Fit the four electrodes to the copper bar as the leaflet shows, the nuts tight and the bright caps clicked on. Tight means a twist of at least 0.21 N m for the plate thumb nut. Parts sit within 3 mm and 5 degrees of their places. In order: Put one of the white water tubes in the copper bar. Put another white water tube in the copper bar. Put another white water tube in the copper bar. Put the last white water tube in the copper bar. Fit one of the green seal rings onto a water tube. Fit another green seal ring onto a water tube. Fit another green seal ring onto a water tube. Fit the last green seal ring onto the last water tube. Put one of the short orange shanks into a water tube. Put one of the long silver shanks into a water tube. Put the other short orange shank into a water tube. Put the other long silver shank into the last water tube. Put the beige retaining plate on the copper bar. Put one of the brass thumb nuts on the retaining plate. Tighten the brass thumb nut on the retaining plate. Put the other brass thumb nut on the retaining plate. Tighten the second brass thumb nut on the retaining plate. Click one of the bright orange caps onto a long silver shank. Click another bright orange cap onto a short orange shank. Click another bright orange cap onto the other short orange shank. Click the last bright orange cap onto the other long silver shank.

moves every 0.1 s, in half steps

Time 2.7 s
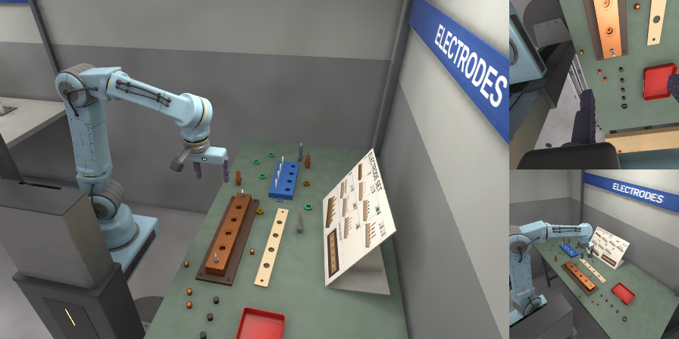C534 R459637441500600499597499477072e382576466

hold
B500500497
B502500490
B504500480
B506500470
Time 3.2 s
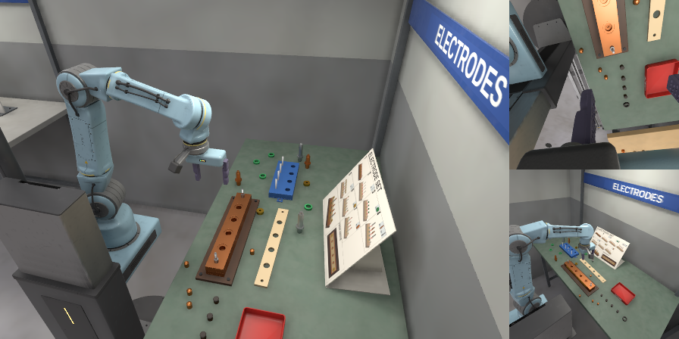C534 R459637438500600499596499472072e382576466

B507500460
B509501452
B510501445
B512501437
B513502432
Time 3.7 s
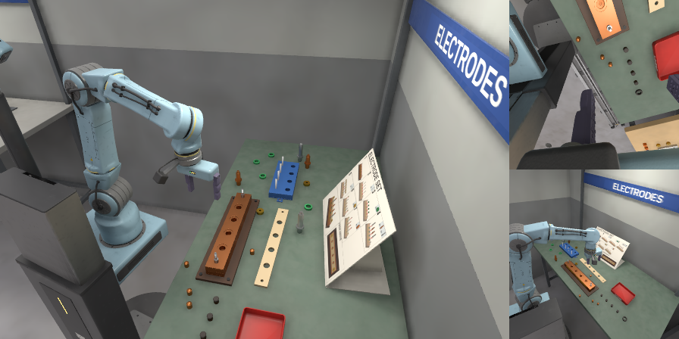C534 R455637424500600499588500453072e385576467

B514503427
B515505424
B515506421
B515506421
B514506421
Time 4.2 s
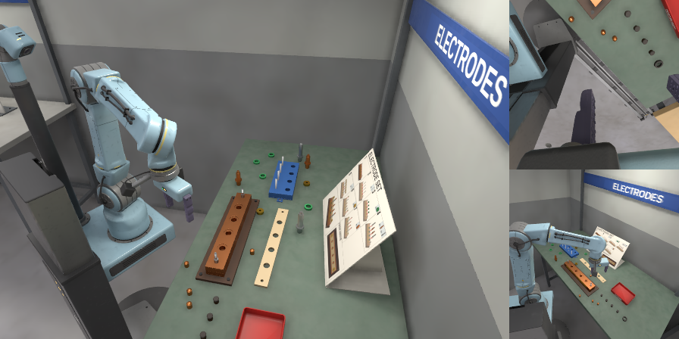C534 R442637408500600499571499429072e389576470

B513507422
B512508426
B511509430
B510508435
B508507442
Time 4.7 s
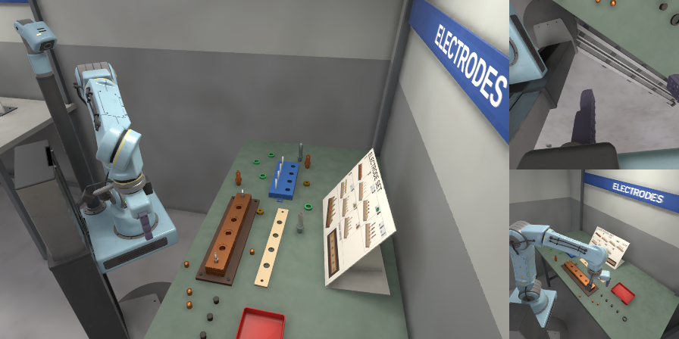C534 R425637398500600499549499413072e390576471

B506507449
B505506457
B504505467
B503504476
B502502486
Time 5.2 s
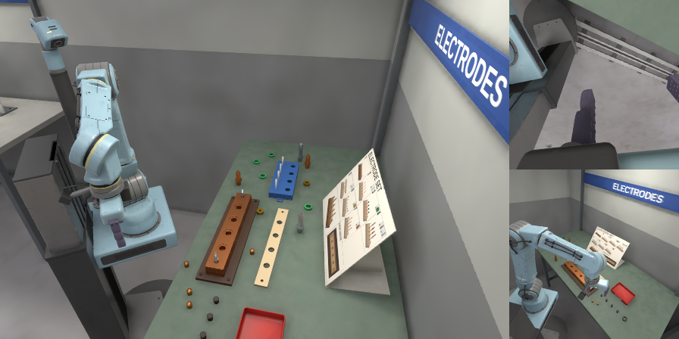C534 R415637395500600499537499407072e390576472

hold
hold
hold
hold
R512504518500504500500
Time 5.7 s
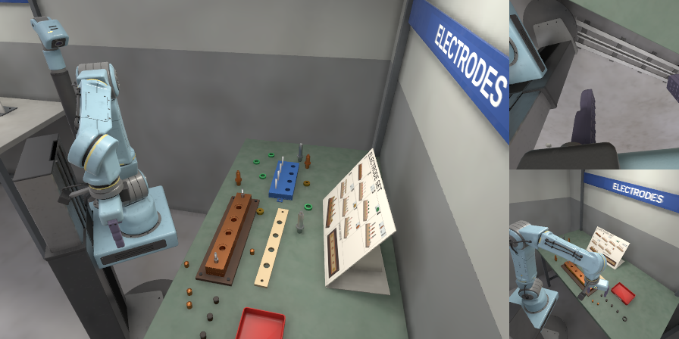C534 R415638395500600499536499407072e390576472

R528508542500508500460
R548516573500510500460
R564526597500512500460
R572532609500512500460
R572534609500510500473
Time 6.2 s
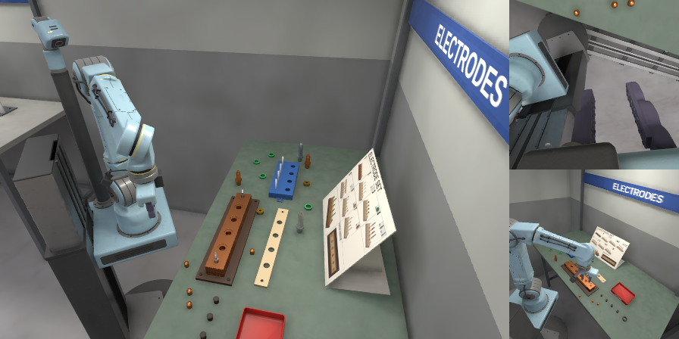C534 R431644418500600499527499404025e384576482

R574536609500510500500
R573536610500510500500
R572536609500510500500
R572536609502512499500
R573536607502512499500
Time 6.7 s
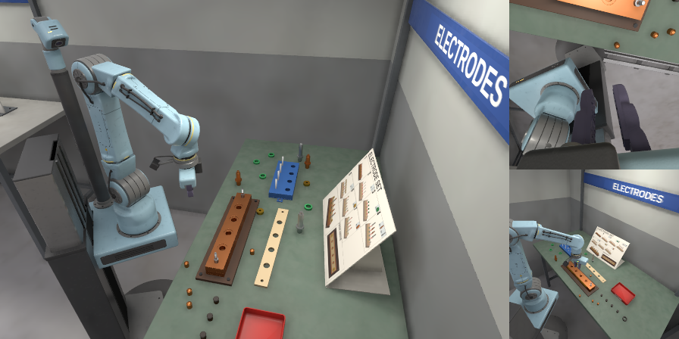C534 R449653446500600499518499402019e383576486

R573536607500510500500
R573536607500510500500
R573536607502510499500
R575538611502510499500
R574538609502510499500
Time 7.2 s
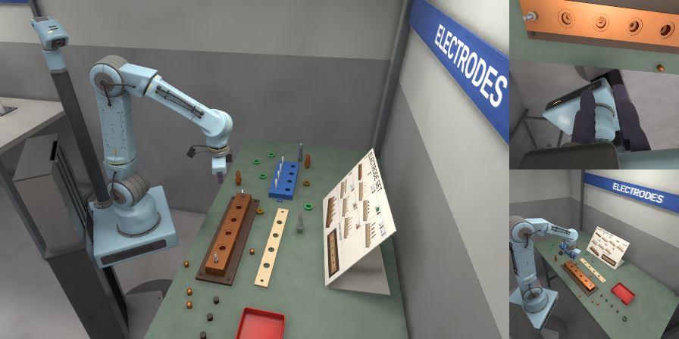C534 R471664479500600499508499400019e396576483

R573538607502510499500
R574538609500510500500
R576538608500510500500e598528500
R576538608502510499500e602534509
R576538608502510499500e601540522
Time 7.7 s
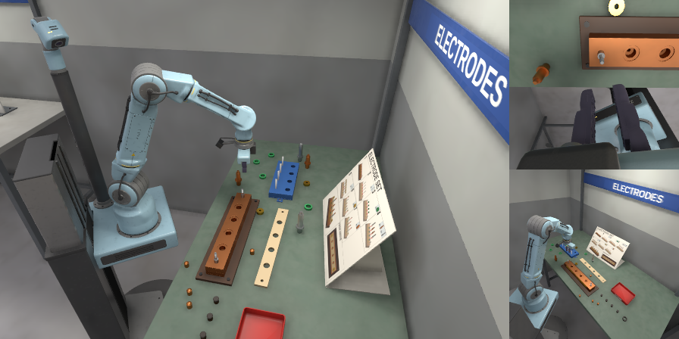C534 R491675509500600500499500400019e421583484

R574538609500510500500
R576540608500510500500
R576540608501510497500
R575540606501510497500
R576540608502510499500
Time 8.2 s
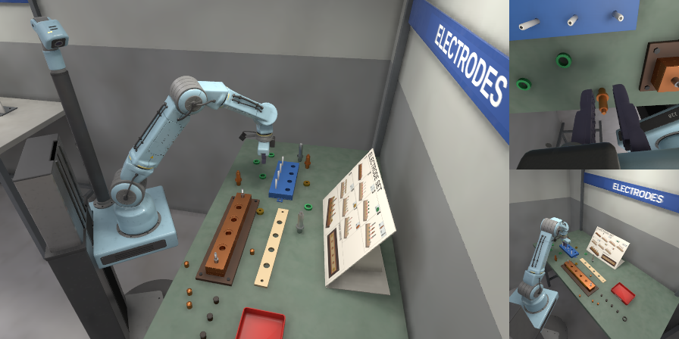C534 R511685539500600500490500401019e446597498

R578542607500512500500
R574542602499512498500
R569540598502510499500
R564536587502510499500
R548528562499510498500
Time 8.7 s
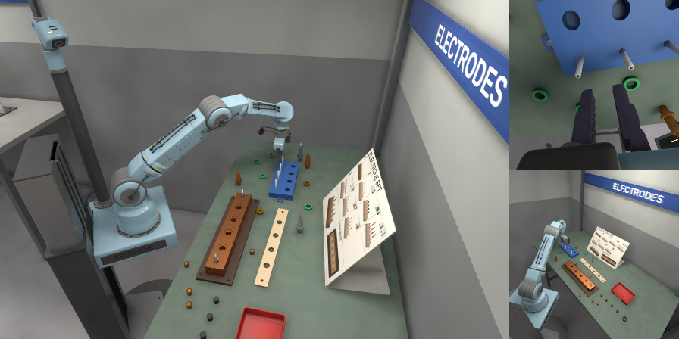C534 R528696566500600500479500402019e463622519

R529520536499508498500
R516508513
hold
hold
hold
hold
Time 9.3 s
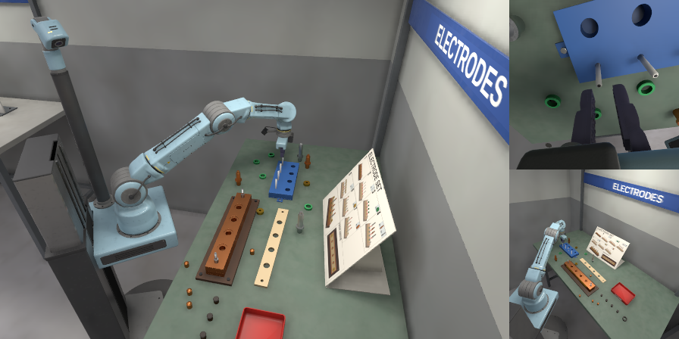C534 R531698569500600499477500403019e465629524

R503518501
R504534502
R503538501
R501532497502502499481
R498520494
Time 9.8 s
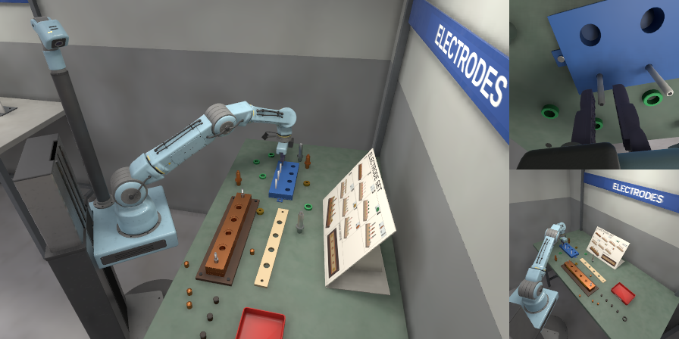C534 R532705569501600500476500403019e467632524

R499510496500500500500
hold
hold
hold
hold
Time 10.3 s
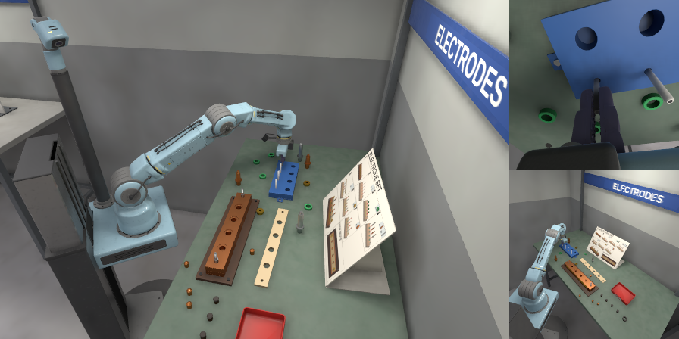C534 R532706569501600500476500403005e467632524

R498478501
R498452497
R489418483e483454478
R479400464e472430461
R463406436e458408444
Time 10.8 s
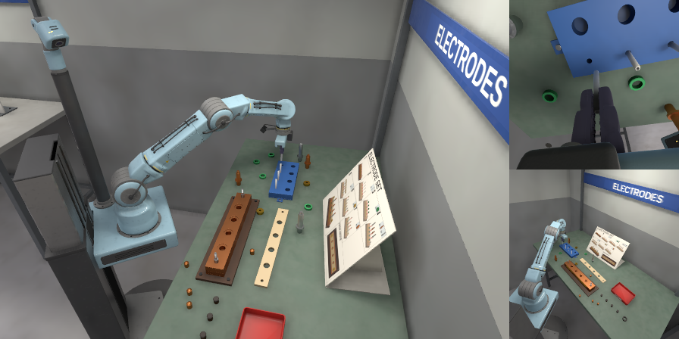C534 R530693566501600500476500403005e463622519

R447428415e447402430
R440450401
R436464391
R434478393
R432488389
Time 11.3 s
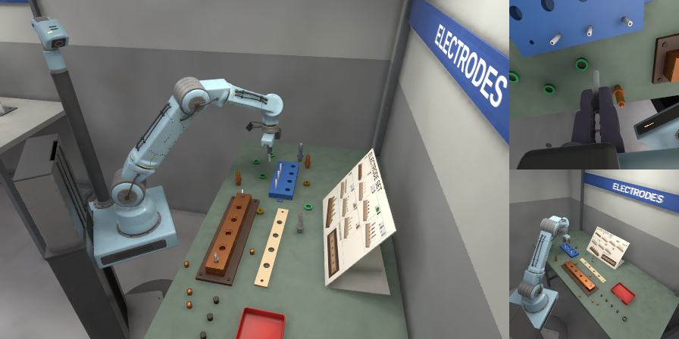C534 R513677538501600500476501403005e446598500

R431496388
R434504388
R434512388
R433520391
R434534393500500500500
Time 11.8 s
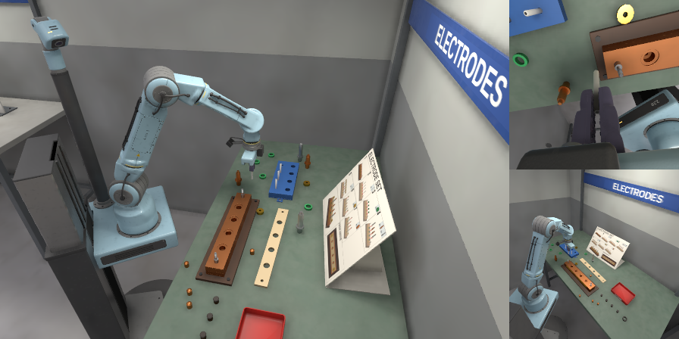C534 R494679508501600500476501403005e428585486

R438548399
R454564423
R466574445
R483566471e532514479
R494544492e529514486
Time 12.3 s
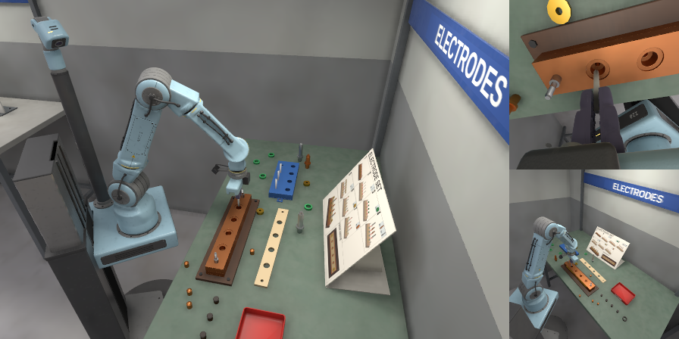C534 R483695489501600501477501403005e427585479

R500522500e517508496
Re504502502
hold
hold
R500500500
R500504500
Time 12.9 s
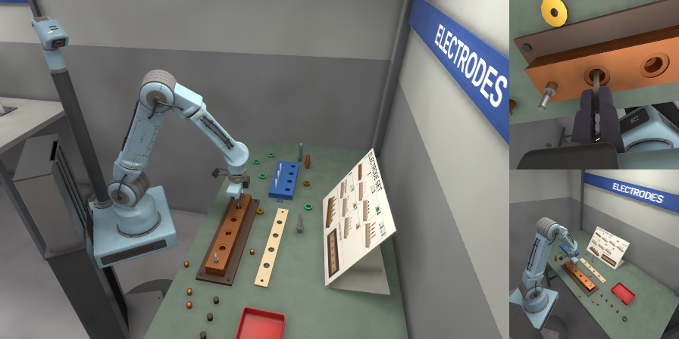C534 R483698489501600500476501403005e429586479

R501506497500498500500
R501508497
R500510500
R500512500
R500512500
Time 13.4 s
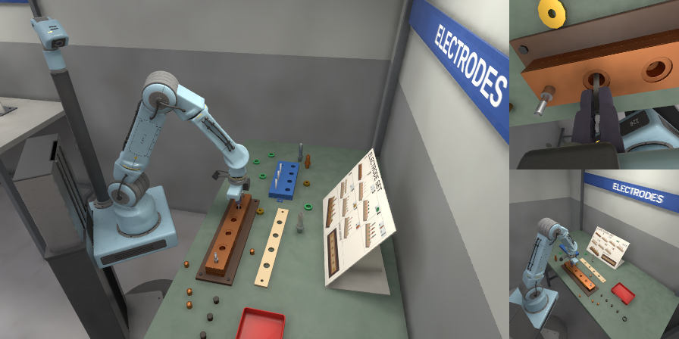C534 R483701489501600500477501403005e431587478

R500512500
R500512500
R500508500
hold
R500500500
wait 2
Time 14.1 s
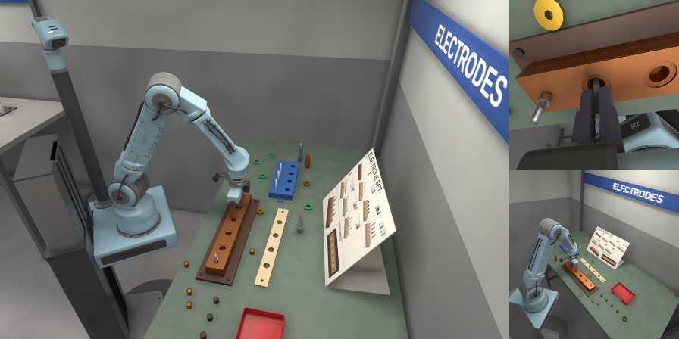C534 R483703489501600500477501403005e433588478

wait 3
R499500503500500500513
hold
R501500502
hold
hold
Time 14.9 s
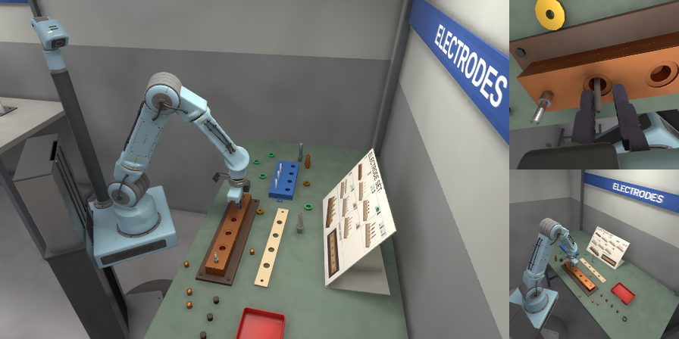C534 R483703489501600500477501403019e433588478

hold
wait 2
R499476503
R503450508
R512420521
R528404539
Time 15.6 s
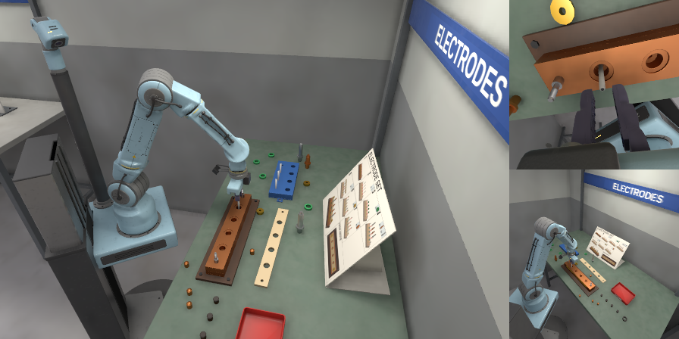C534 R484692491501600500477501403019e426585480

R549424571
R568458596
R577490610
R578508614
R578524611
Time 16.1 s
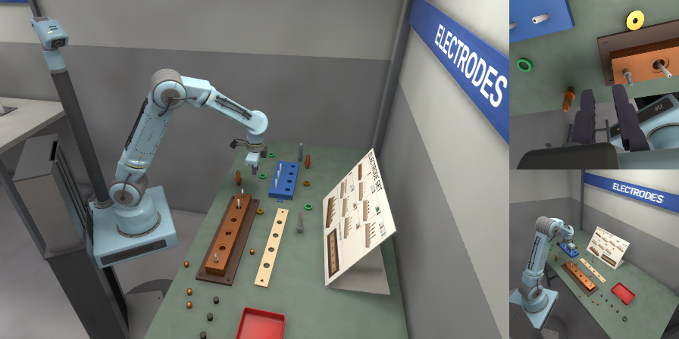C534 R502682516501600500477500403019e436590489

R577532610
R574538609
R573542607e578578561
R569546598e570582559
R562544586499502498500
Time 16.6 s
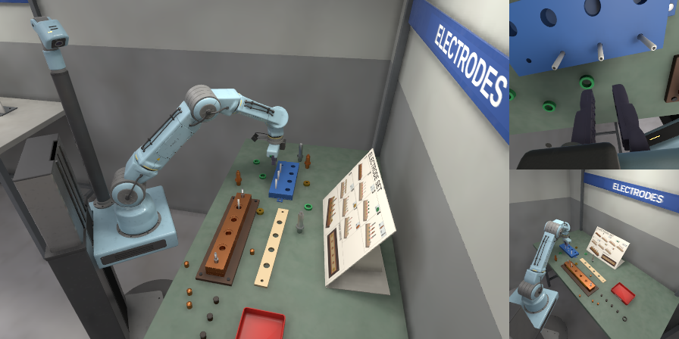C534 R522692546500600500477500403019e457609506

R542536561
R526524536
R513512513
hold
R500500500
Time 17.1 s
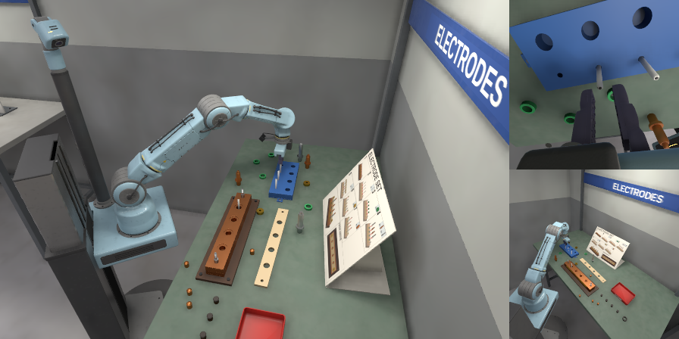C534 R528698555501600499476500403019e463619514

R500500500
R500504500
R500516500
R500530500
R500536500
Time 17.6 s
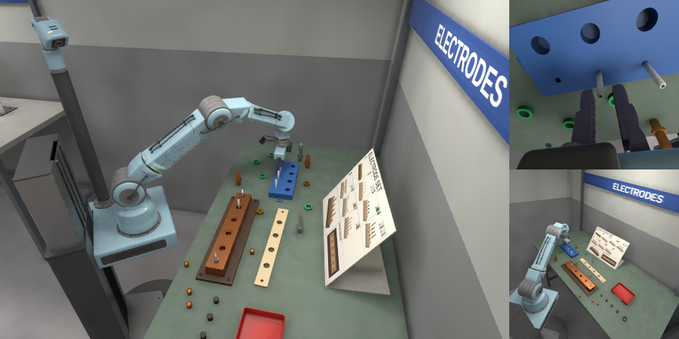C534 R528702555501600499477500403019e464620514

R499534498500500500481
R499522496
R499510496
hold
R499500498
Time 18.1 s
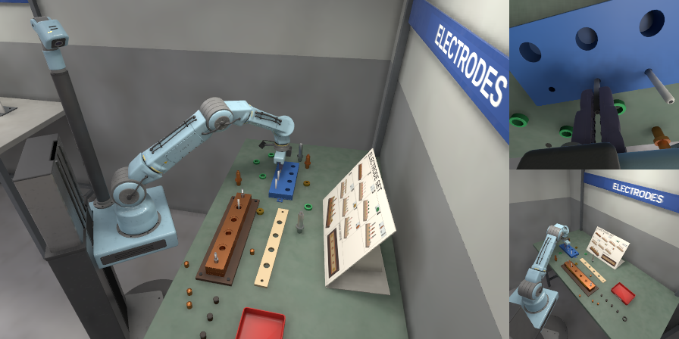C534 R528706554501600499477500403006e465622514

hold
R500500500
hold
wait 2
R500478500
R498454497
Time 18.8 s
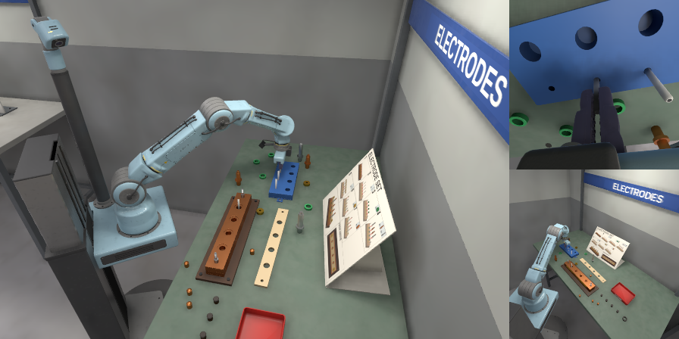C534 R528706554501600499477500403005e464621514

R485428477
R470414450
R455422424
R446442407
R440460398e438430428
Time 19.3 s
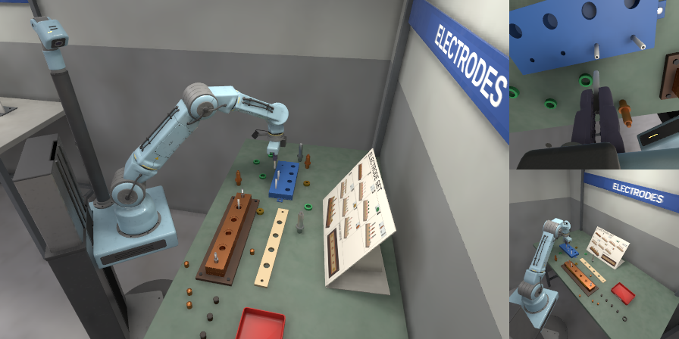C534 R519685539501600500476500403005e452603502

R434470393
R435478390
R433484391
R433492391
R435498390500500500500
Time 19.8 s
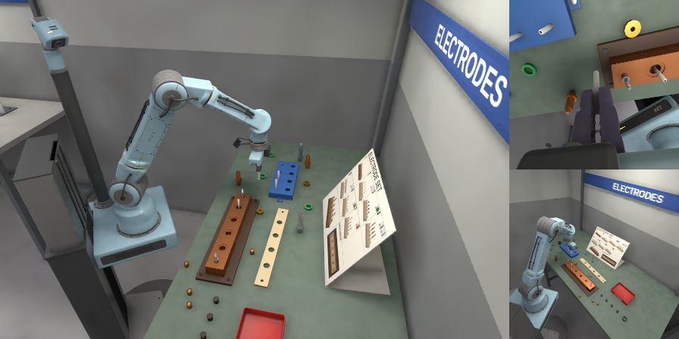C534 R501680509501600500477500403005e433588486

R435504390
R436512391
R437524393
R440536398
R453554421
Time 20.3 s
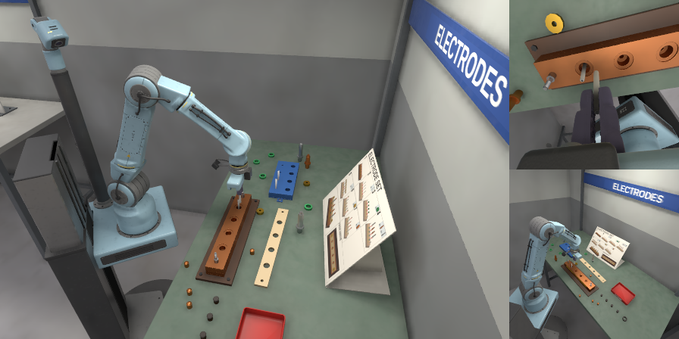C534 R483685479501600500477501403005e419582477

R466570445
R483564471
R494542492
R498520501
R500506500
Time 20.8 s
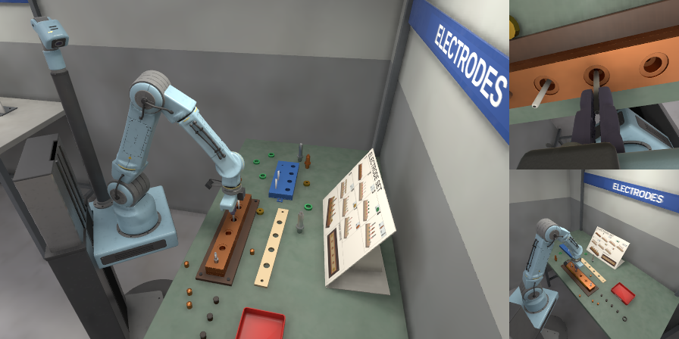C534 R479698472501600500477500403005e425585473

hold
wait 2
R500502500500498500500
R500506500
R500510500
R500510500
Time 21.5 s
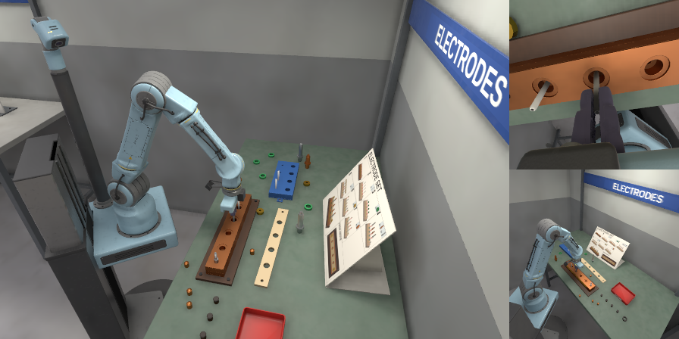C534 R479700472501600500477500403005e426585473

R500510500
R500510500
R500512500
R500512500
R500510500
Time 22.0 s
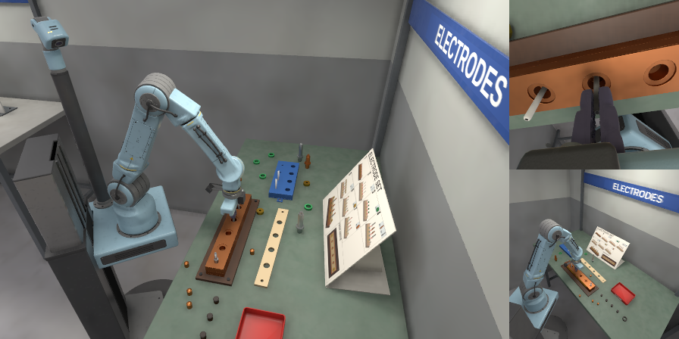C534 R479703472501600500477500403005e429586473

hold
hold
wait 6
R501500502500500500513
hold
R499500503
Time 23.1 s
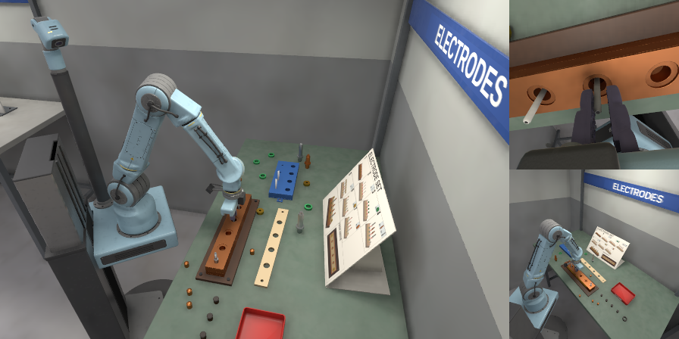C534 R479703472501600500477500403019e429587473

hold
hold
hold
hold
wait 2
R501478502
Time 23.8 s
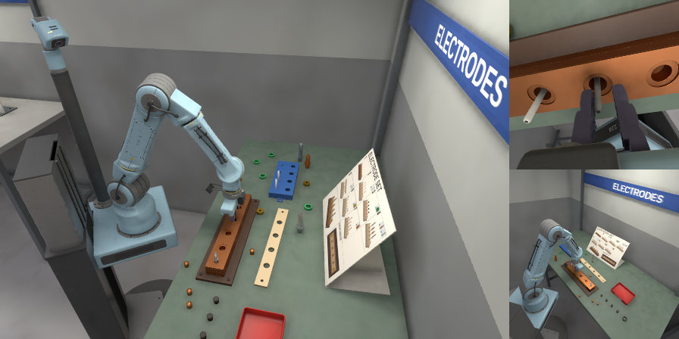C534 R479703472501600500477500403019e429587473

R503452505
R508422516
R521404532
R540412557
R557438582
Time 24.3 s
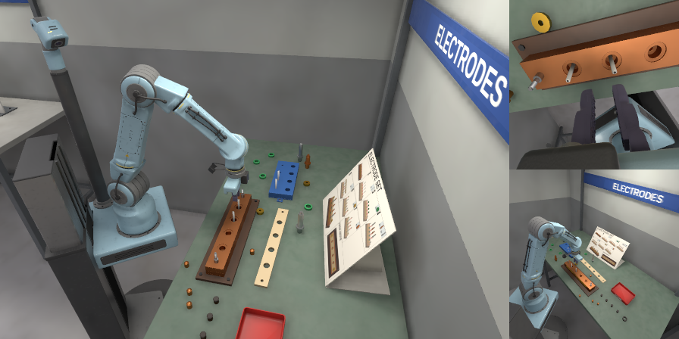C534 R482685477502600500477500403019e419582478

R565468596
R569486601
R572500606
R572512606
R569520605
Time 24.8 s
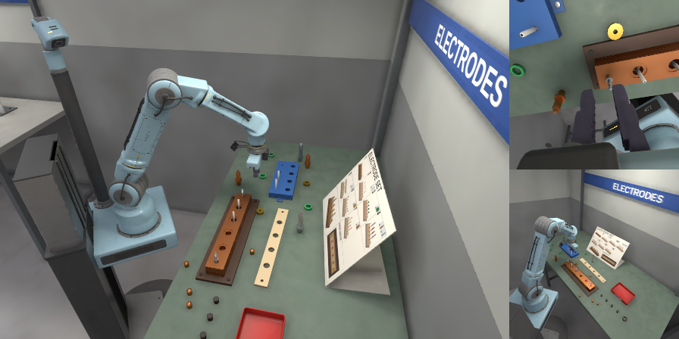C534 R503679507501600499477500403019e434588487

R569528601
R568536599e577558545
R564544594
R559554586
R548558573500500500500
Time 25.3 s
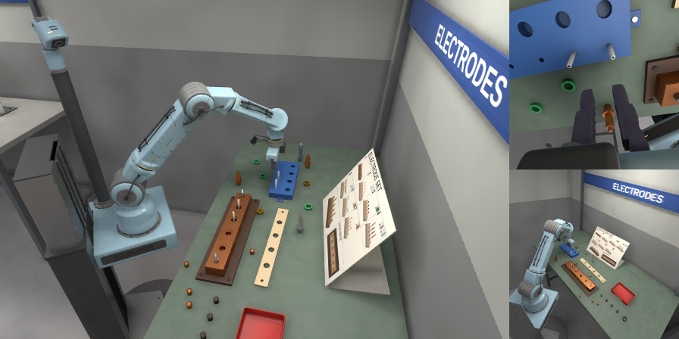C534 R519688532501600500477500403019e454604500

R531550544
R515536519
R505518504
hold
R499502498
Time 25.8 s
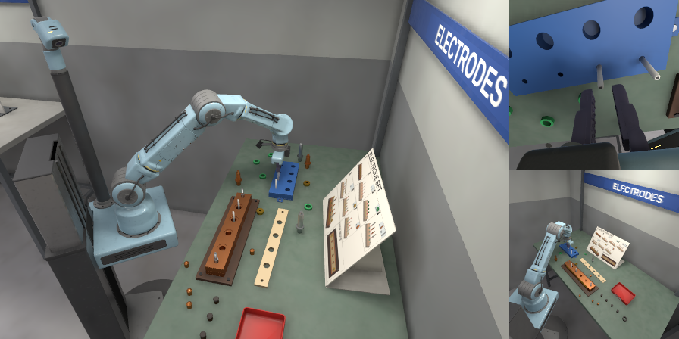C534 R525698540501600499477500403019e460612505

hold
R500502500
R500516500
R502532499
R501536497
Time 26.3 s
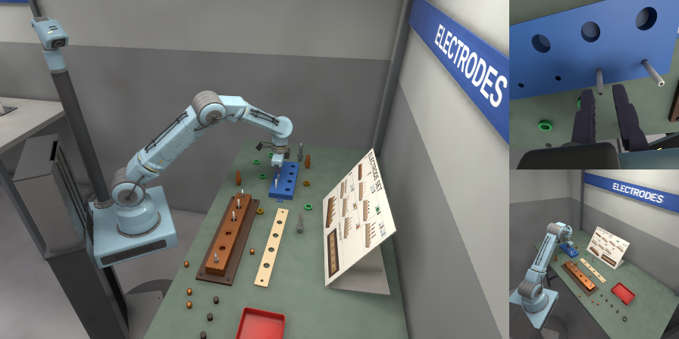C534 R525700540501600499477500403019e461613505

R498532497500502500481
R499520496
R499508496
hold
hold
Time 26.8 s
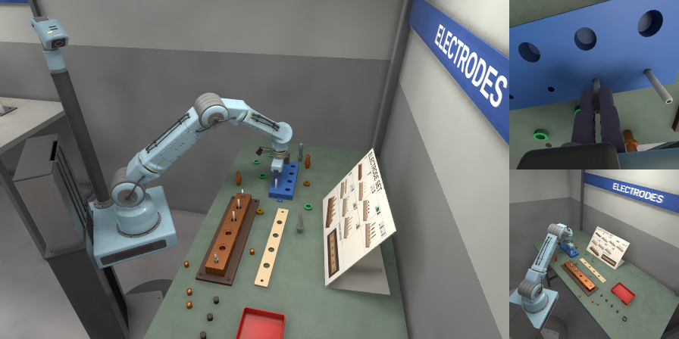C534 R524706539501600499477500403006e462614505

hold
R500480500
R498452497
R488420482
R476404460
